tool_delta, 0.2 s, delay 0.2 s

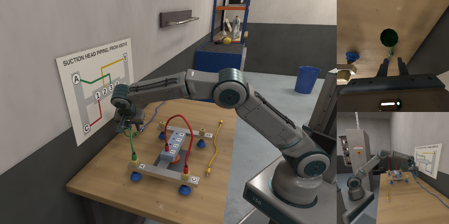R -148 479 766, 4 87 49, -99 -1 11, 27. Base. Camera 525, 0 46 89, 100 0 0

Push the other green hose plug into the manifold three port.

R506499511500500500498 B500500500
